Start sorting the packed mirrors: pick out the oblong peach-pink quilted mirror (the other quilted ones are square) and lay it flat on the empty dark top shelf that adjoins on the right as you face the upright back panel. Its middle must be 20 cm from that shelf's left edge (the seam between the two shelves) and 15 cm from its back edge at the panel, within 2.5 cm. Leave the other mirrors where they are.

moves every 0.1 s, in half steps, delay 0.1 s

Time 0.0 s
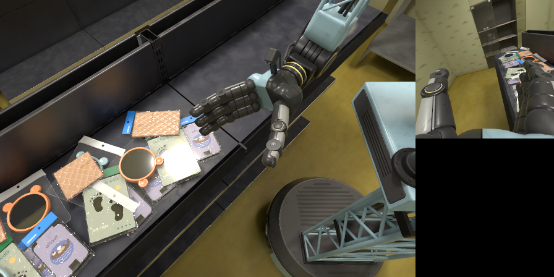C561 R509608311431508428434534567153t500408676i530590678m500590678r470590678e593493373

hold
R495504509503502499500t500503500i500497500m500497500r500497500
R482512522504504498500t500507500i500493500m500493500r500493500
R468522537509508496500t500510500i500490500m500490500r500490500
R458532549513512494500t500510499i500490499m500490499r500490499
R450536558520516491500t500509499i500490499m500490499r500490499
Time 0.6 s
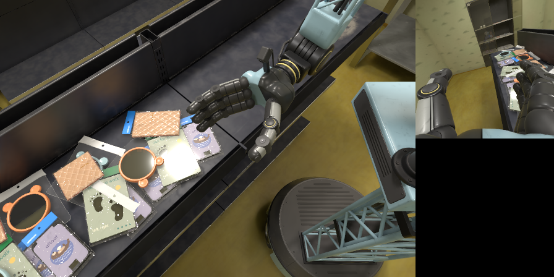C561 R505611316429512431437532570142t500416676i530581679m500581679r470581679e593494373

R447538564523522489500t500507500i500490500m500490500r500490500
R444538564526524488500t500507500i500490500m500490500r500490500
R445538563529526487500t500507500i500495500m500495500r500495500
R447536559529526487500t500507500i500495500m500495500r500495500e493488463
R448534557529526487500t500508499i500495500m500495500r500495500e490490459
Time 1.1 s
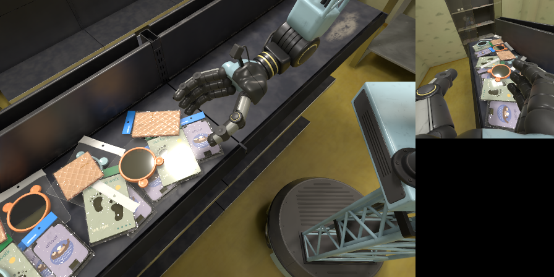C561 R491621332420531449453521586117t500427676i530568678m500568678r470568678e592493371

R449536556529526487500t500499500i500498500m500498500r500498500e485494460
R449536556529526487500t500508501i500493500m500493500r500493500e480498460
R447538556529526487500t500499500i500498500m500498500r500498500e472502457
R444540557529526487500t500503499e462508451
R439546554527526486500t500504499i500498500m500498500r500498500
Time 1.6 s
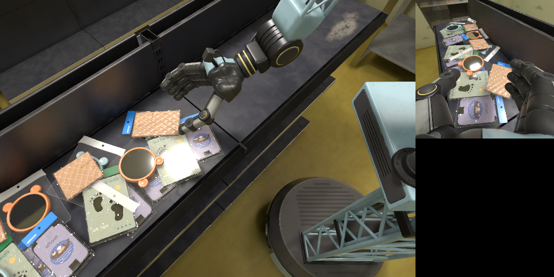C561 R477631347416549475473503596106t500433677i530561678m500561678r470561678e587493363

R435550549526524488500t500513500i500494500m500494500r500494500
R436552538522520490500t500501500i500501500m500501500r500501500
R445548525517516492500
R457540513512512496500
R469528504e462526467
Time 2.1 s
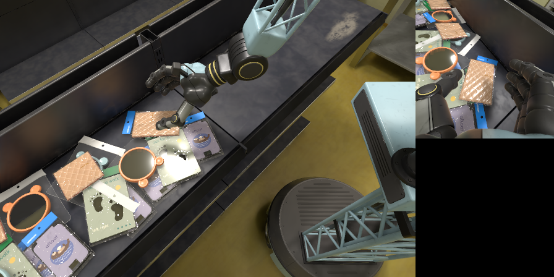C561 R462644358419558497488488599102t500437676i530561678m500561678r470561678e573500353

R483520501503504499500
R492508498
hold
hold
hold
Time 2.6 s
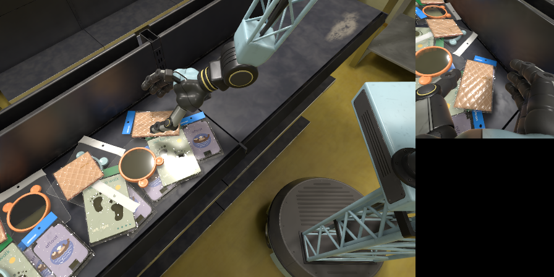C561 R459647358419559500490486599104t500435676i530562678m500562678r470562678e568504349

R492504498
R483508497
R475512494
R471512494502500501500
R469514493
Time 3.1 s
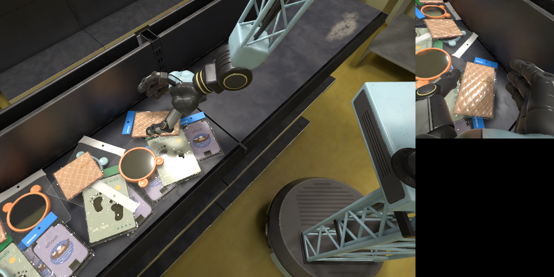C561 R455649357419559500490486598104t500435676i530562678m500562678r470562678e566506349

R466516493503502499500
R471520494
R478522494
R490524496
R496524500
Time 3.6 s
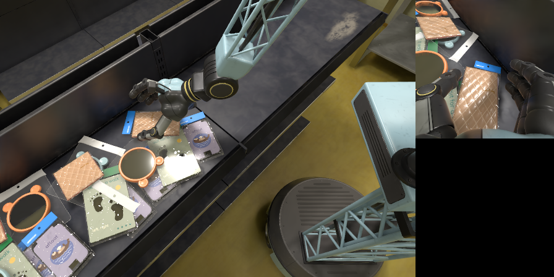C561 R448654356419559502491484598104t500435676i530562678m500562678r470562678e560511347

R500522500
R500518500e487514494
R500512500
R501510498
hold
